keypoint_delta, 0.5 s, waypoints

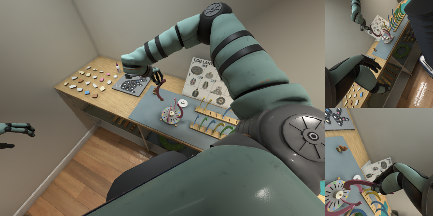R -12 403 447, 41 90 -14, 40 -4 91, 2, tips 13 30 105, 17 43 106, 4 45 105. L -495 376 126, 2 100 1, -71 2 -71, 46, tips 12 -10 104, 18 -69 106, 3 -69 106. Base. Head -25 55. Camera 710, 0 82 57, 100 0 0

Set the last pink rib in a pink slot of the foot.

R506614496501500506497501498t501504499i500502500m500499500 L501500501497499496504499502t500500500i500500500m500500500 B500500500
